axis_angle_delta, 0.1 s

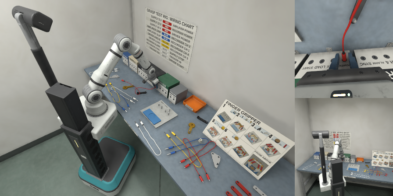R 558 -287 59, 28 -16 -94, 50 87 0, 28. Base. Camera -568 -684 1015, 67 29 -68, 40 -92 1

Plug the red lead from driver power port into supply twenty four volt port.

position: -0.3 0.3 0.7
base: 0.0 0.0 0.0
